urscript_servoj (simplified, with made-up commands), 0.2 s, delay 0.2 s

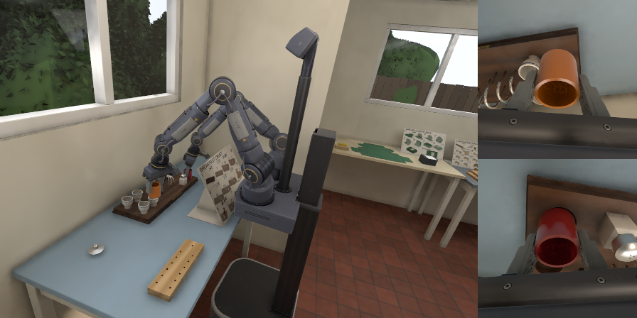R joints -21 60 -11 87 -19 28 12, 556 -52 64, 20 7 -98, -32 95 0, 48. L joints -12 28 -41 107 16 31 -48, 468 348 172, 26 -5 -97, 19 98 0, 50. Torso joints 595. Base. Camera -164 1097 721, 31 -88 -37, -92 -37 11
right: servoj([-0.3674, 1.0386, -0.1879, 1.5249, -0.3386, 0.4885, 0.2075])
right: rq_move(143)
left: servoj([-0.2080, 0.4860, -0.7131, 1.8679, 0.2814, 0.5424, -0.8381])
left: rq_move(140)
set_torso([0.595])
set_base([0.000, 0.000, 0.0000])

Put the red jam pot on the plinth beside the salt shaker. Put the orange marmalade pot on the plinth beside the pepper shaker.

right: servoj([-0.3708, 1.0410, -0.1915, 1.5289, -0.3393, 0.4846, 0.2115])
right: rq_move(162)
left: rq_move(157)
set_base([0.000, 0.000, -0.0002])
